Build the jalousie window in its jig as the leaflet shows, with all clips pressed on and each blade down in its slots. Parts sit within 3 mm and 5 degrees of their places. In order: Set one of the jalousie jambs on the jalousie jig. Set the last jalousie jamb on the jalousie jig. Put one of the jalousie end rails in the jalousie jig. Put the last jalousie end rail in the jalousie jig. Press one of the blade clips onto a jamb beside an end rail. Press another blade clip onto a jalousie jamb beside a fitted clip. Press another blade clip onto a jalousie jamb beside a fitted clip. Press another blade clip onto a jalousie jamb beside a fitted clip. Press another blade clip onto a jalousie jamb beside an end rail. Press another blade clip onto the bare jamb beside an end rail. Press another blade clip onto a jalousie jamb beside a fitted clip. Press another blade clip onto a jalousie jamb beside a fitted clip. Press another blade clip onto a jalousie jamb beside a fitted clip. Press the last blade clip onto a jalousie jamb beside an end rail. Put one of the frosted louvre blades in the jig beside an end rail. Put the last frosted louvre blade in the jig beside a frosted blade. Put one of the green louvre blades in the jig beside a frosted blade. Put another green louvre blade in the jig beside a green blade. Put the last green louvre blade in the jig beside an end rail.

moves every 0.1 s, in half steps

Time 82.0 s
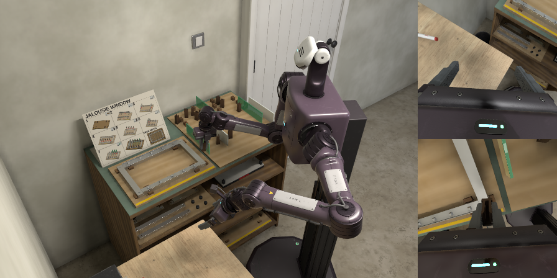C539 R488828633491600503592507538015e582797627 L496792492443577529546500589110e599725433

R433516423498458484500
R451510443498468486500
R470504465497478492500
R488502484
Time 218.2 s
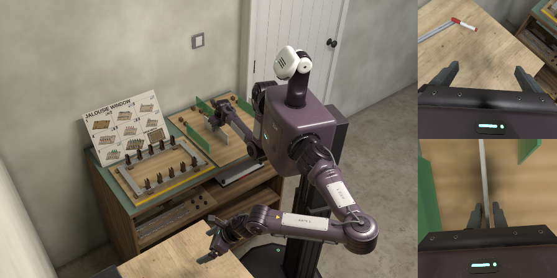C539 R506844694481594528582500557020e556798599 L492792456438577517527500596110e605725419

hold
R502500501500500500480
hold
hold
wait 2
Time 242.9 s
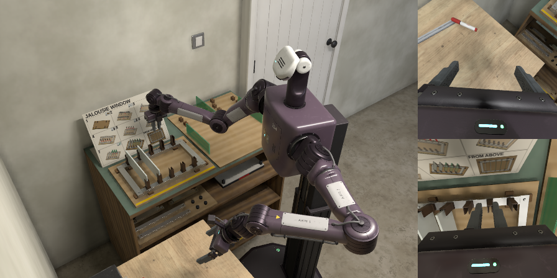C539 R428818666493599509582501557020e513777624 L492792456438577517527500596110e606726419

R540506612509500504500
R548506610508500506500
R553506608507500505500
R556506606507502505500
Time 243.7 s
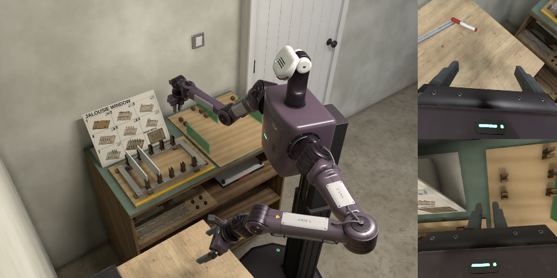C539 R451822711487598518582500557020e524777639 L492792456438577517527500596110e605726419

R577506588507500503500
R582504586507502503500
R586504582507500505500
R588506578507500505500
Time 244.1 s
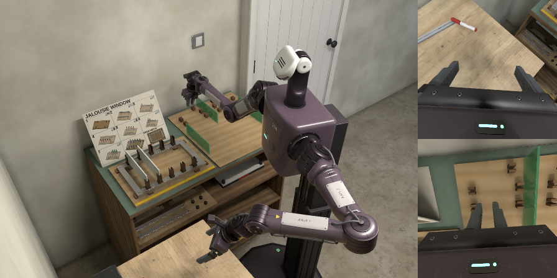C539 R471824732483596523582501557020e530777644 L492791456438577517527500596110e605726419

R590508574507500503500
R587512566507500503500
R580516557507502503500
R560518537
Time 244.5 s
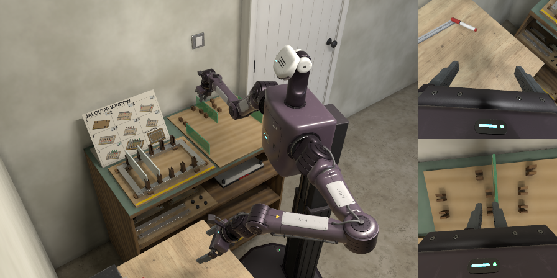C539 R489827746481594527582500557020e537777649 L492791456438577517527500596110e605725419

R537514521502500501500
R518508510
hold
hold
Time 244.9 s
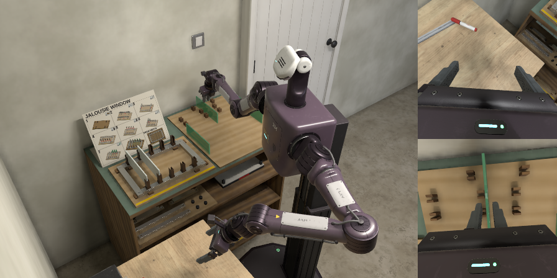C539 R492829749481594527582500557020e538776650 L492792456438577517527500596110e605725419

hold
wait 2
R503496497
R504496495
hold
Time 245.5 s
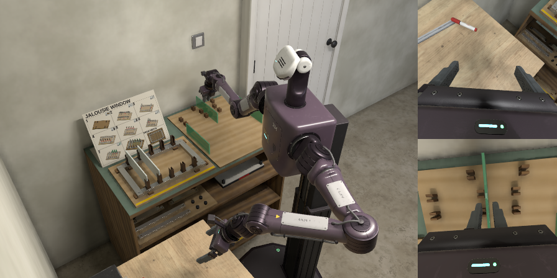C539 R492829748481594528582500557020e538776650 L492791456438577517527500596110e605725419

hold
hold
R501526498502500501500
R501554498
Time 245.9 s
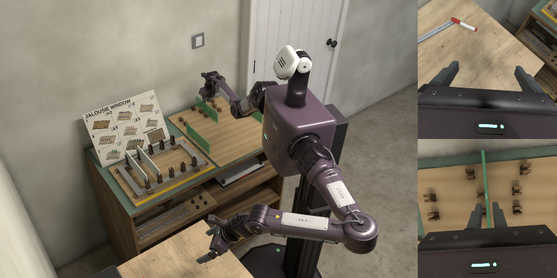C539 R492833748481594528582500557020e539777650 L492792456438577517527500596110e605725419

R502556496
R501540498
R503530499
R503524499
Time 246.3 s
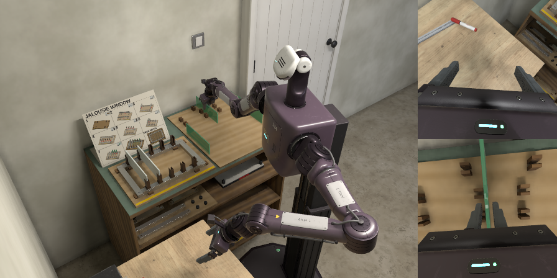C539 R492842748481594528582500557020e539776651 L492791456438577517527500596110e605725419

R503512497
hold
R503498499
R503498499500500500480
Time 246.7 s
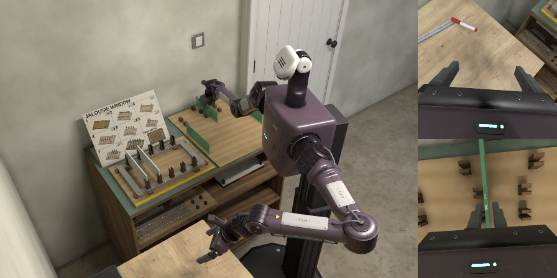C539 R492844748481594528582500557020e539776651 L492792456438577517527500596110e605725419

hold
hold
hold
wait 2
R503496499
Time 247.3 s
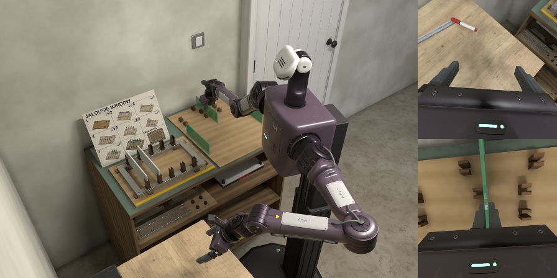C539 R492844748481594528582500557006e539776651 L492792456438577517527500596110e605725419

R503486499
R501472498
R501456498
R503448499
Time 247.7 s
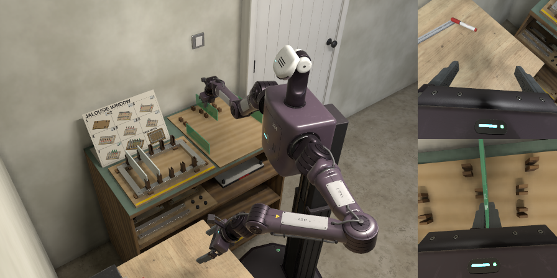C539 R492838748481594528582500557006e539777650 L492791457438577517527500596110e605725419

R503454499
R503468499
R503484499
hold
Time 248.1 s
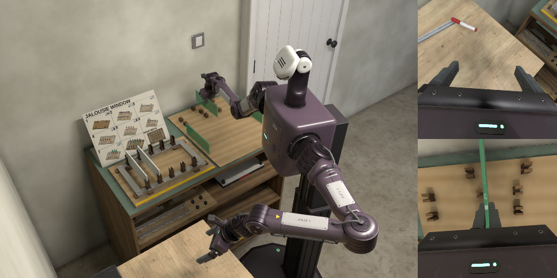C539 R492832748481594528582500557006e539777649 L492791456438577517527500596110e605725419

hold
hold
R493490482
R485486460
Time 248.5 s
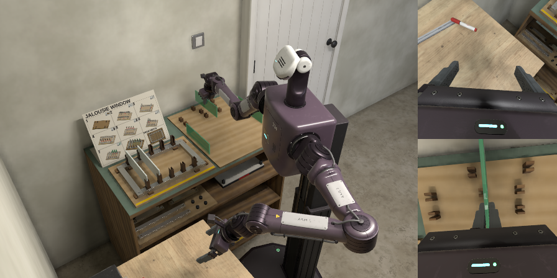C539 R491832745481594528582500557006e539778648 L492791457438577517527500596110e605725419

R474480436
R463474416
R456470402
R454470397
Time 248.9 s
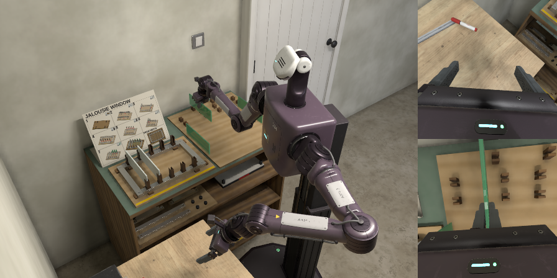C539 R482826727481594529582500557006e539787636 L492792456438577517527500596110e605725419

R454470397499500502500
R454470397
R454470397
R452472396
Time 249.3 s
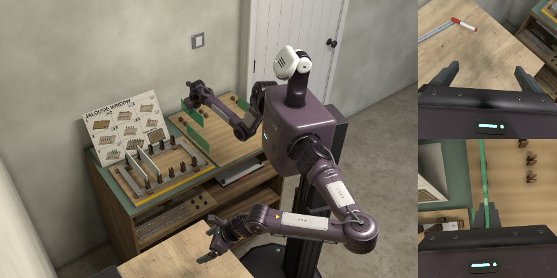C539 R471820704480594528582500557006e542792626 L492792456438577517527500596110e605725419

R453480394
R453488394
R451492393
R451494393
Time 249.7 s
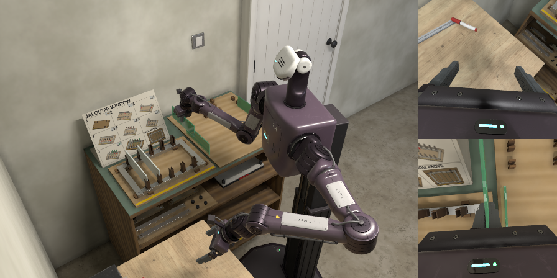C539 R459818680480594528582500557006e546794623 L492792456438577517527500596110e605725419

R451494393
R453494394
R452492396
R452494396499500502500
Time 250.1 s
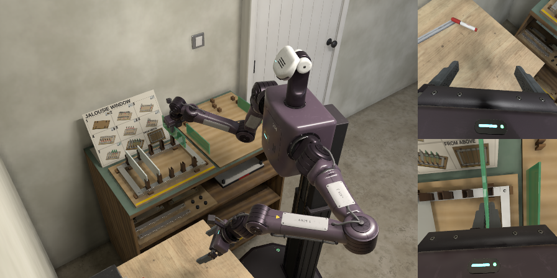C539 R449817659480594528582500557006e544793625 L492792456438577517527500596110e605726419

R450496395
R452496396
R455494404
R460494412
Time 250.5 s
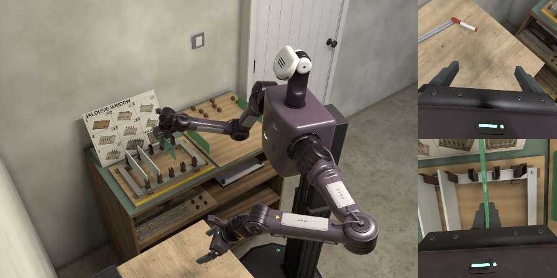C539 R437816634480594529582501557006e536790625 L492792456438577517527500596110e605726419

R469494436
R482496461
R494496484
R500496496
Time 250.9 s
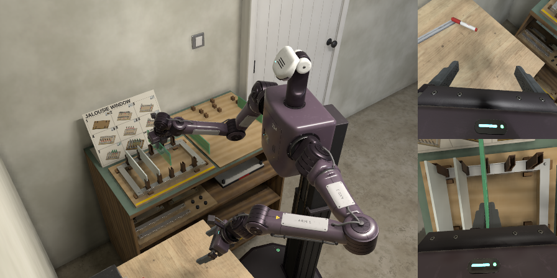C539 R433816626480594528582501557006e530789623 L492792456438577517527500596110e606726419

hold
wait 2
R502498501
R503498503
R503500503
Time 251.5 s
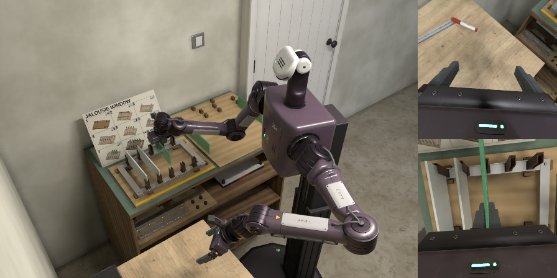C539 R433816626480594528582501557006e530789623 L492792456438577517527500596110e606726419

hold
hold
R502496501
hold
R504506502
